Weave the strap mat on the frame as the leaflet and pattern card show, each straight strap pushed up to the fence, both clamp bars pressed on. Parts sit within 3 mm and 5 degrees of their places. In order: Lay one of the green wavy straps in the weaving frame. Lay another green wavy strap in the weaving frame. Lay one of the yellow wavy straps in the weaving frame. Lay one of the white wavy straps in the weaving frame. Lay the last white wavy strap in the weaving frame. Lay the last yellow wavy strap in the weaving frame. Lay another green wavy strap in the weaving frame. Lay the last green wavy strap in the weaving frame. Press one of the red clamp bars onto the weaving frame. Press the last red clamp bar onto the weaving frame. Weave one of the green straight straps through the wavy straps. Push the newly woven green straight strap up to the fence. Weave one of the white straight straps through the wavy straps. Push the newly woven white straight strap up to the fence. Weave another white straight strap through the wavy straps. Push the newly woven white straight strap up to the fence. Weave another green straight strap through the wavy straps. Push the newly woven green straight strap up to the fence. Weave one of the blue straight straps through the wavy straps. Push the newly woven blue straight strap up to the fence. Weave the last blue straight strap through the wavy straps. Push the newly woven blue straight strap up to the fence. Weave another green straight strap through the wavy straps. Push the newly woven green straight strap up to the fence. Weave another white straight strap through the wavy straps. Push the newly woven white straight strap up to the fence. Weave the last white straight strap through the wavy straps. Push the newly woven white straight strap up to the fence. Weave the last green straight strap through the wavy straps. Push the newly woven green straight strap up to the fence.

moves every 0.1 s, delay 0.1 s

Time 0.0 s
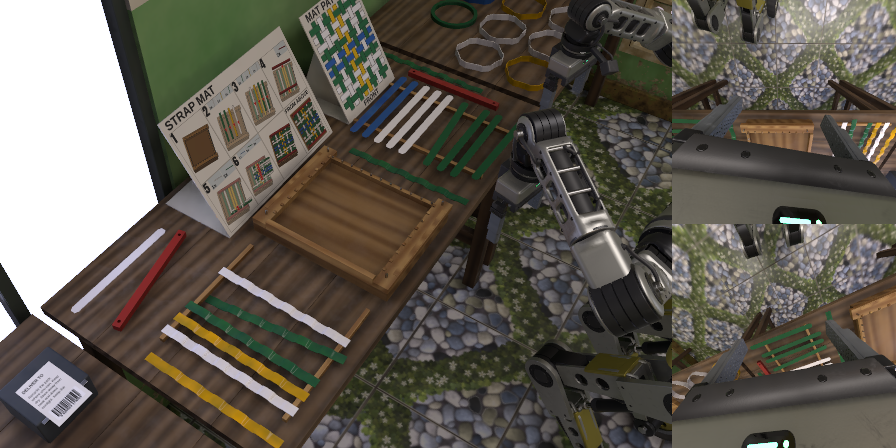C549 R616734536500600500427500432110e677711559 L579736456500600500427500432110e601703391

hold
B500500503
B501500510
B502500519
B502500529
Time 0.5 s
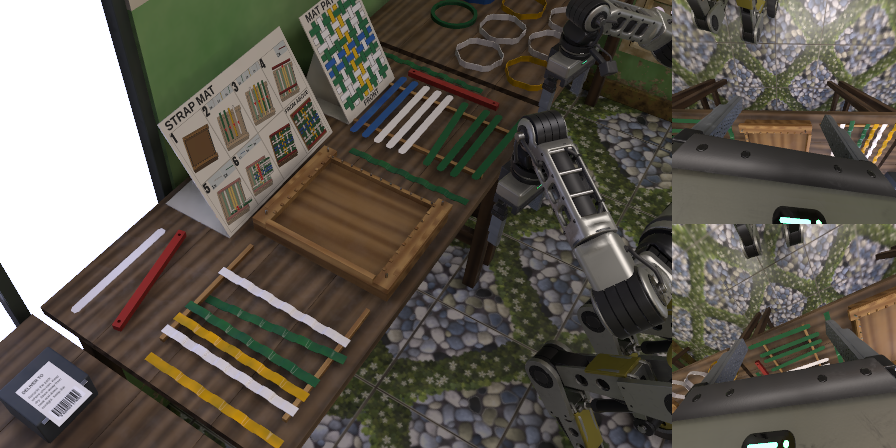C549 R615734535500600500428500431110e676711559 L579736455500600500428500431110e602703390

L500500499 B503500538
R500500499 B504500547
R499500499 B505500554
B505500561
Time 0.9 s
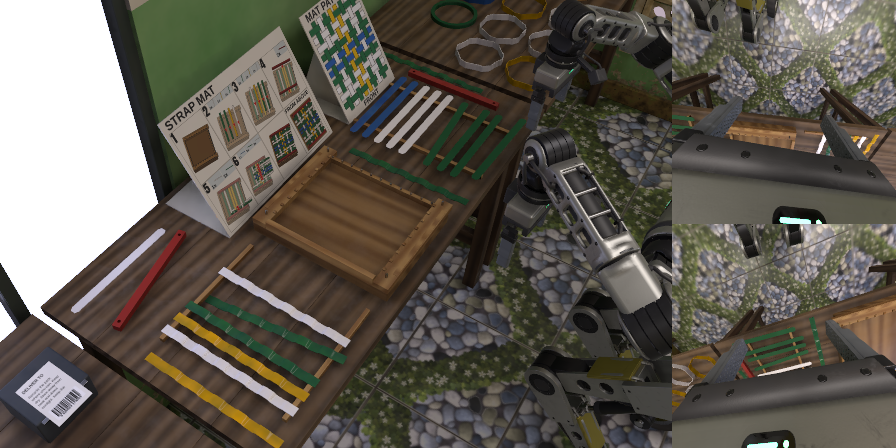C549 R606734526500600500437500422110e665711558 L580736442500600500437500422110e610703382

B506501567
L500500499 B506501573
B506501577
B506500579
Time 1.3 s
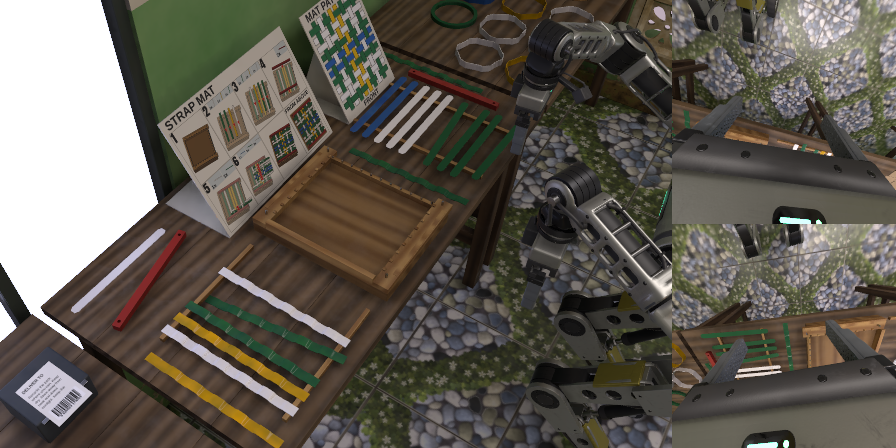C549 R594734512500600500452500412110e644711553 L584736424500600500452500412110e626704369

B507500580
B507500581
B507501580
B506501578
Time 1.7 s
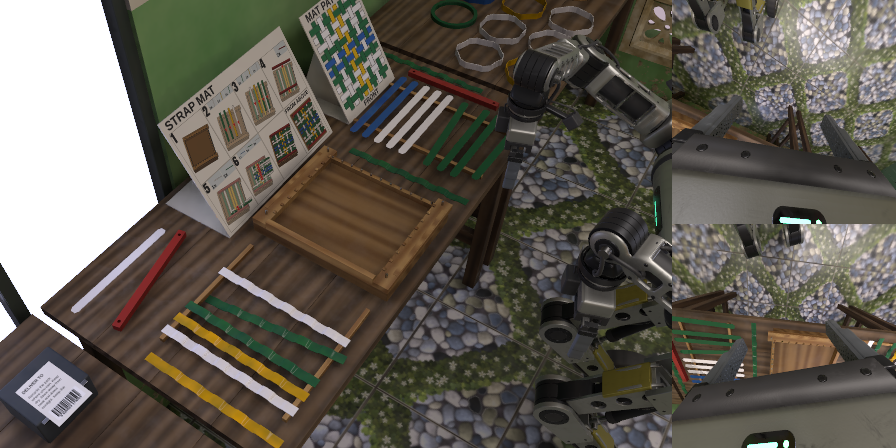C549 R583734490500600500475500403110e622711542 L595736402500600500475500403110e648704359

B506500574
R500500500 B506500570
B506500565
B505501559
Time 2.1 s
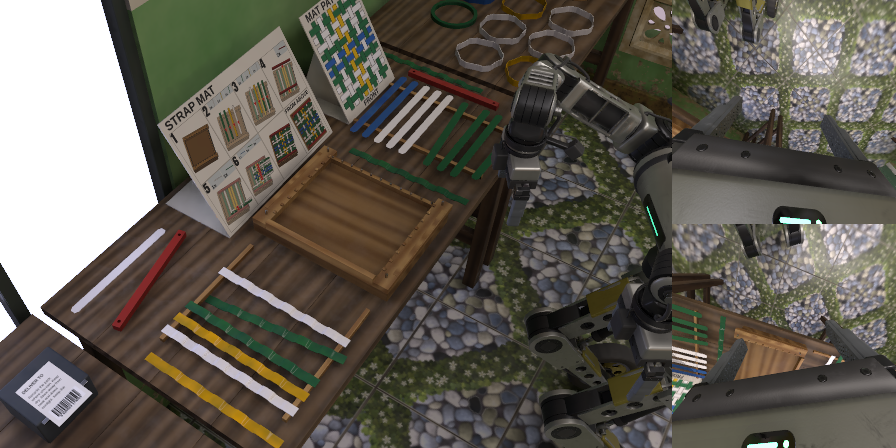C549 R577734465500600500500500400110e604711527 L611736383500600500500500400110e671704355

B504501551
L500500501 B503500543
R500500501 B503500535
B502500526
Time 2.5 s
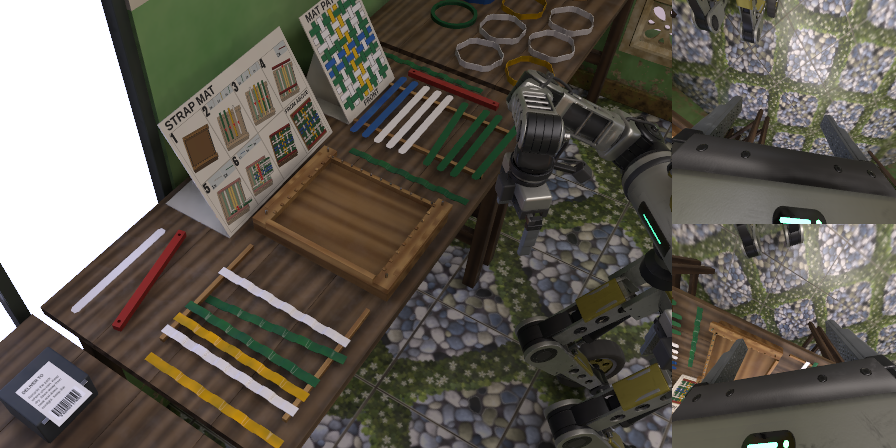C549 R577734450500600500515500401110e594711514 L622736374500600500515500401110e687704355

L499500500 B501500516
R500500501 B501500506
B507500501
B518500499
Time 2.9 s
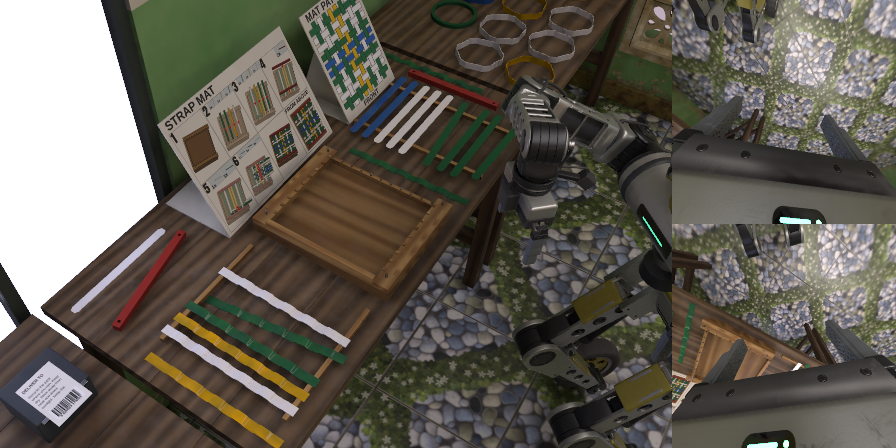C549 R577734446500600500519500402110e591711509 L626736372500600500519500402110e693703356

B531500500
B542500500
B551500500
B558500500
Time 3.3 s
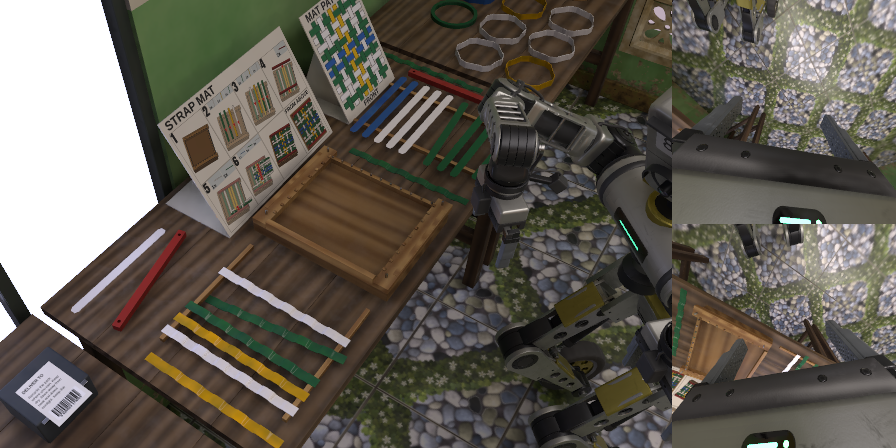C549 R563734443500600500518500402110e579711507 L611736369500600500519500402110e681703353

B563500500
B564500500
B562500500
B558500500
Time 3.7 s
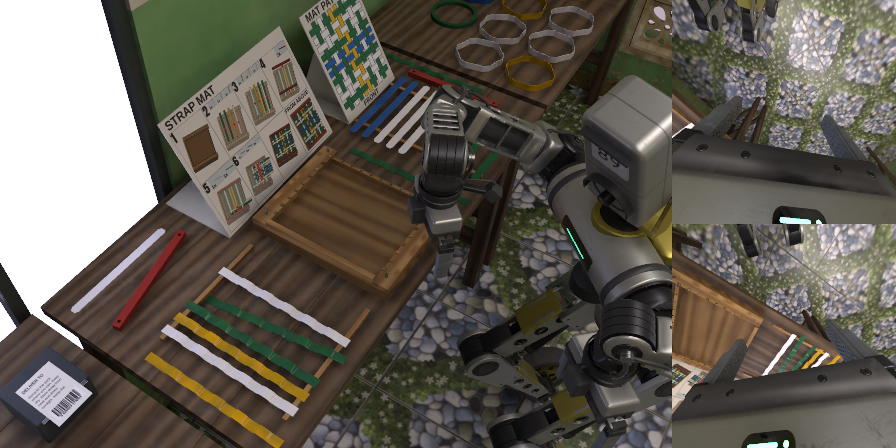C549 R539734439500600500518500402110e553711502 L587736364500600500519500402110e654703349

B552500500
B543500500
B532500501
B520500501
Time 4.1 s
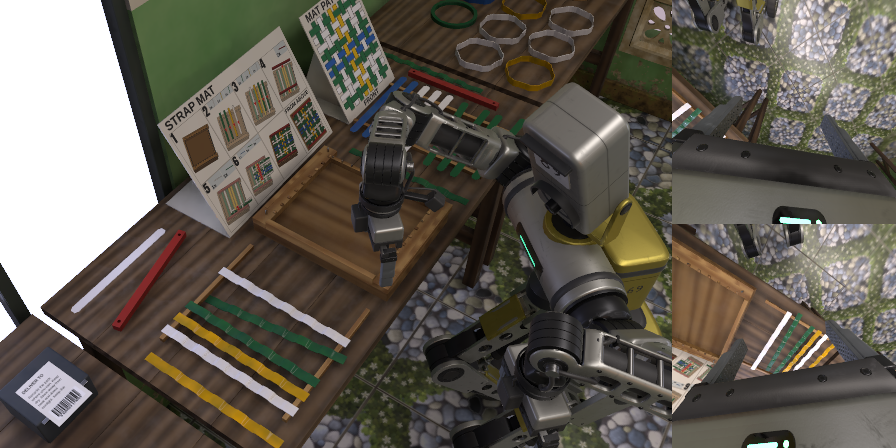C549 R515734434500600500518500402110e530711498 L563736360500600500519500402110e632703344

B509500499
B503500492
B504500479
L499500501 B509500465
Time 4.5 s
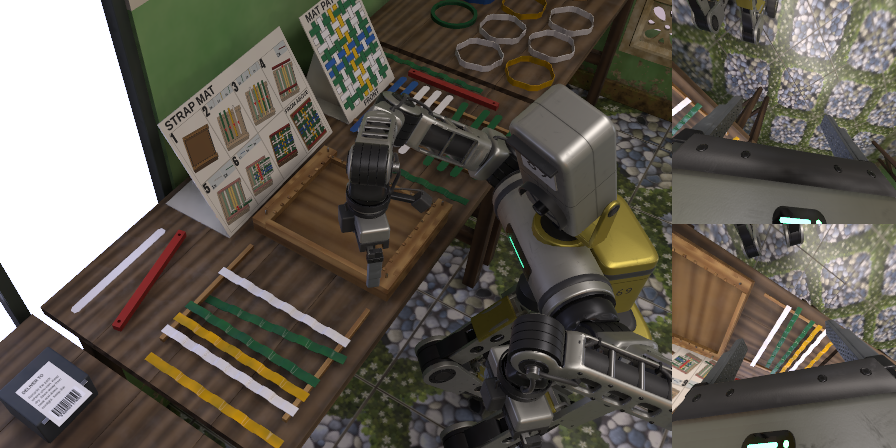C549 R511734435500600500517500401110e525711498 L558736360500600500517500402110e625703343

R498501501 B513499452
B516499441
L499500501 B519499433
R500500501 B520499429
